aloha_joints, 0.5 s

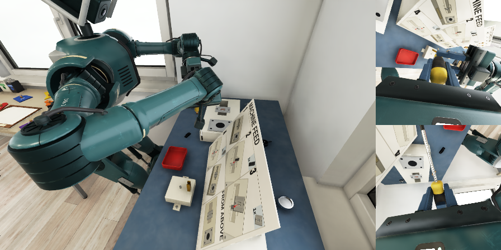R joints 118 74 -116 117 -45 60 -60, 384 -190 256, -1 71 -71, -100 -1 0, 27. L joints 82 11 -73 101 86 -62 89, 384 -164 278, 0 -70 -71, 0 -71 70, 29. Torso joints 380. Base. Camera 316 -705 577, 4 79 -62, 99 -10 -7
[1.436, 0.189, -1.267, 1.769, 1.504, -1.089, 1.550, 0.26, 2.053, 1.283, -2.026, 2.040, -0.783, 1.048, -1.053, 0.25, 0.380, 0.000, 0.000, 0.000]

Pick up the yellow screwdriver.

[1.436, 0.189, -1.267, 1.770, 1.504, -1.089, 1.549, 0.00, 2.054, 1.283, -2.026, 2.040, -0.783, 1.048, -1.053, 0.46, 0.380, 0.000, 0.000, 0.000]
